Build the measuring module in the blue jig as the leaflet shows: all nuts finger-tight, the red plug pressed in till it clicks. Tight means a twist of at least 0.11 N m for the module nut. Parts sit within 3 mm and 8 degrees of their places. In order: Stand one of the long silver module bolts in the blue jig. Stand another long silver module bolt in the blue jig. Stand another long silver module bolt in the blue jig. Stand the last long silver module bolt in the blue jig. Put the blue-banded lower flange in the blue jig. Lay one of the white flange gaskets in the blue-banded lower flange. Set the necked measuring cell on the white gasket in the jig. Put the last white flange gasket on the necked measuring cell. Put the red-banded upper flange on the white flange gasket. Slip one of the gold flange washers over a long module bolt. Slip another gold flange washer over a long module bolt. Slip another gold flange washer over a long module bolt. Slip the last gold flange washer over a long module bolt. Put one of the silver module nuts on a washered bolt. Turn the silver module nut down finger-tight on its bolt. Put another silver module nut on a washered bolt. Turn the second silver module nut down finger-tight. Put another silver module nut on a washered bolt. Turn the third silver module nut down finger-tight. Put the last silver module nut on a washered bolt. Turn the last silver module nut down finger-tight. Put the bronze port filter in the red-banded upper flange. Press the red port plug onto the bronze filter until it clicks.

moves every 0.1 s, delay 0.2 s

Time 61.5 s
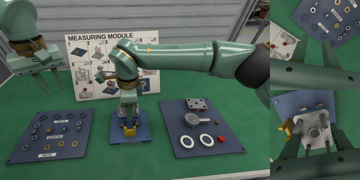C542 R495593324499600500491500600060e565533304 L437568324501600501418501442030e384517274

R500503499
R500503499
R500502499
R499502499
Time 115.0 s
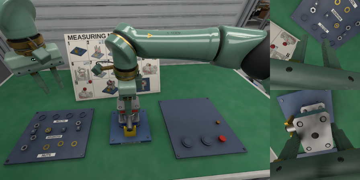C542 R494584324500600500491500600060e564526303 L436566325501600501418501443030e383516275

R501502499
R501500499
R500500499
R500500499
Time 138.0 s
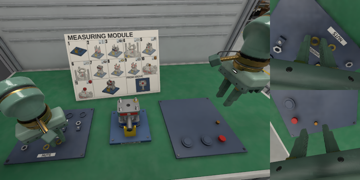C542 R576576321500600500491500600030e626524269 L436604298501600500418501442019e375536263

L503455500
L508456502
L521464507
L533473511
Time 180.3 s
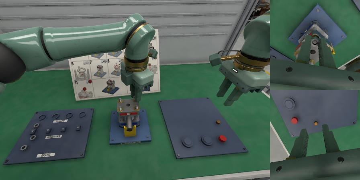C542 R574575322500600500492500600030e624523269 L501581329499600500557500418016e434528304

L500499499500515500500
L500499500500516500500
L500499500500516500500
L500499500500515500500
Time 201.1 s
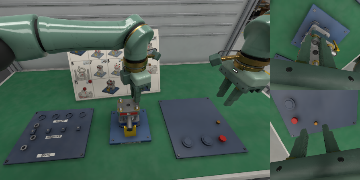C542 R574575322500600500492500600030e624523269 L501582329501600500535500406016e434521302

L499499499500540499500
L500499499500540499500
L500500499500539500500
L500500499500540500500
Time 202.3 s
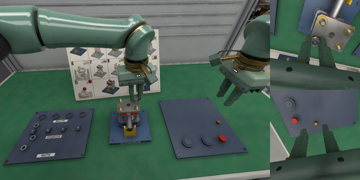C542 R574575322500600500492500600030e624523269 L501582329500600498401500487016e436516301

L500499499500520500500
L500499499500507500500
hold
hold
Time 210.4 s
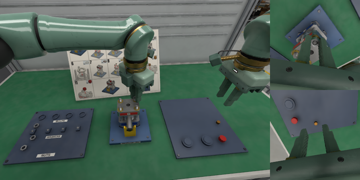C542 R574575322500600500492500600030e624523269 L501582329501600500561500421016e434519302

L500499499500540500500
L500499499500540499500
L499499499500540499500
L500499499500540500500
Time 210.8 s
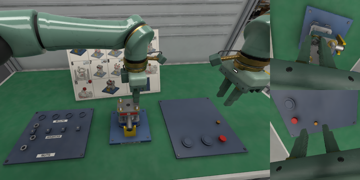C542 R574575322500600500492500600030e624523269 L501582329501600500505500400016e434518302

L500499499500540500500
L500499499500540500500
L499499499500540499500
L500499499500540499500
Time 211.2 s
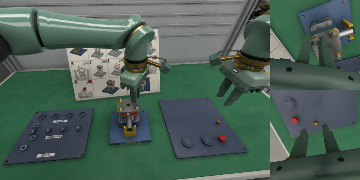C542 R574575322500600500492500600030e624523269 L501582329501600499448500415016e435517301

L500499500500540500500
L500499500500540500500
L500499499500539500500
L500499499500539500500
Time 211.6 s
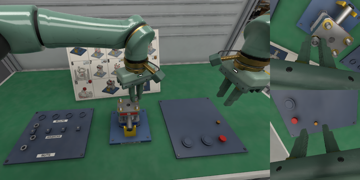C542 R574575322500600500492500600030e624523269 L501582329501600499409500459016e436516301

L500499500500540500500
L499499500500535500500
L499499499500520500500
hold
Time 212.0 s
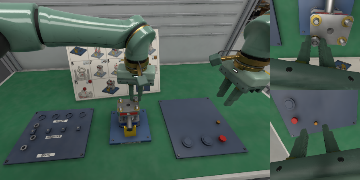C542 R574575322500600500492500600030e624523269 L501582329500600498401500516016e436515301

L500499499500501500500
hold
L500499499500500500515
L500499499500500500510
hold
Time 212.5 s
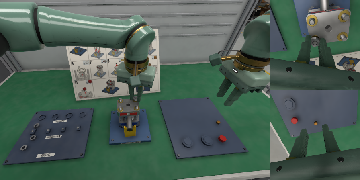C542 R574575322500600500492500600030e624523269 L501582329500600499404500527016e436514301

hold
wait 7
L499500500500496500500
L499500500500484500500
L500499500500473500500
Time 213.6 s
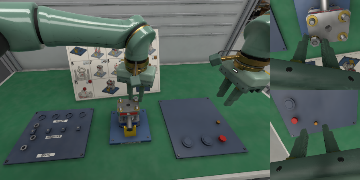C542 R574575322500600500492500600030e624523269 L501582329500600499404500527026e436514301

L500499499500469500500
L500500499500469500500
L500500499500470500500
L500499500500469500500
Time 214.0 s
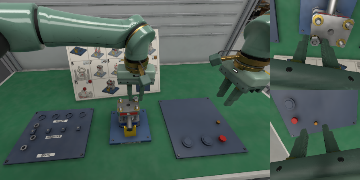C542 R574575322500600500492500600030e624523269 L501582329500600499400500494026e436515301

L499499500500469500500
L499500499500469500500
L500500499500469500500
L501499499500469500500
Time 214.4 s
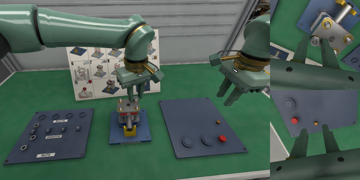C542 R574575322500600500492500600030e624523269 L501582329501600499413500450026e435516301

L501499500500469500500
L500500500500469500500
L499500499500469500500
L500499499500470500500
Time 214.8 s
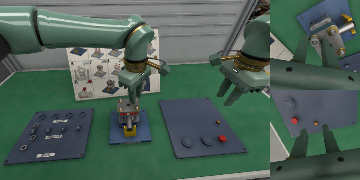C542 R574575322500600500492500600030e624523269 L501582329501600499445500416026e435516301

L500499499500470501500
L500500499500469501500
L500500499500469500500
L500499500500469500500
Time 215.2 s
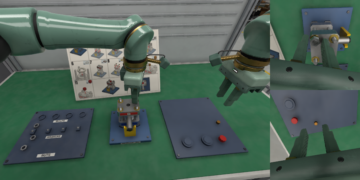C542 R574575322500600500492500600030e624523269 L501582329501600499488499401026e435517301

L500499500500469500500
L500500499500469500500
L500500499500469500500
L500499500500470500500
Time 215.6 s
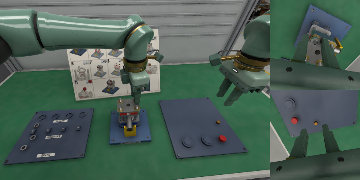C542 R574575322500600500492500600030e624523269 L501582329501600500534499406026e434518302

L500499500500469500500
L500500500500469500500
L500500499500469501500
L500499499500469501500
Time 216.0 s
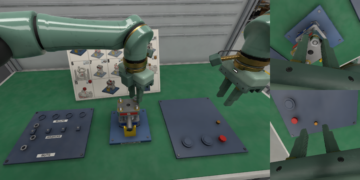C542 R574575322500600500492500600030e624523269 L501582329501600500573499431026e434519302

L500499499500473500500
L500500499500485500500
hold
hold
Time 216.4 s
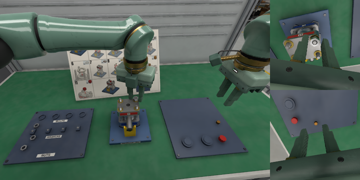C542 R574575322500600500492500600030e624523269 L502582329501600500595499469026e434520302

L500499500
hold
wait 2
L500500499500500500495
hold
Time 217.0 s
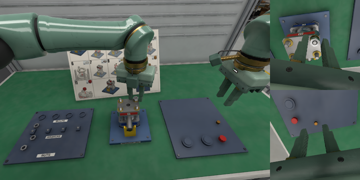C542 R574575322500600500492500600030e624523269 L502582329500600500596500473026e434520302

L500499500500500500495
L500499500
L500499499501500500495
hold
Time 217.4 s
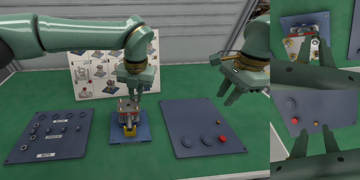C542 R574575322500600500492500600030e624523269 L502582329500600500596500473017e434520302

L500499500500500500495
L500499500500500500504
hold
hold
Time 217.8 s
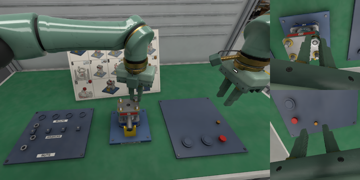C542 R574575322500600500492500600030e624523269 L502582329500600500596500473016e434520302

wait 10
L500499499500504500500
L500499499500515499500
L500499499500526499500
L500499499500530500500
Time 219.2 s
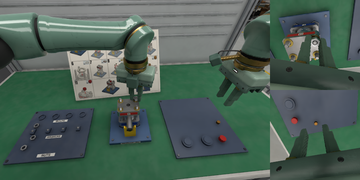C542 R574575322500600500492500600030e624523269 L502582329500600500596500471016e434520302

L500499499500531500500
L500499499500531500500
L500499499500527500500
L500499499500515500500
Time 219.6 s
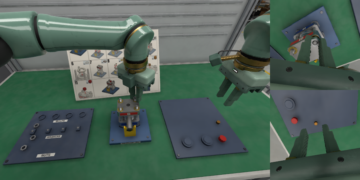C542 R574575322500600500492500600030e624523269 L502582329500600500576500434016e434519302

L500499499500505499500
hold
hold
L500499499500500500515
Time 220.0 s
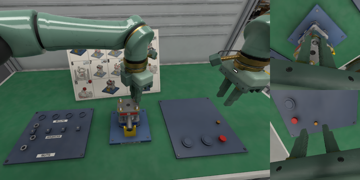C542 R574575322500600500492500600030e624523269 L501582328501600500557500418016e434518302

L500499499500500500510
hold
hold
hold
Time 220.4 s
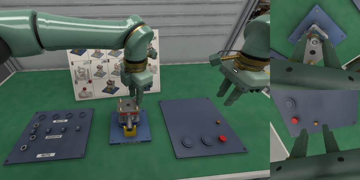C542 R574575322500600500492500600030e624523269 L501582328501600500556500417028e434518302

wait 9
L500500500500500500495
hold
L500500499500500500495
hold
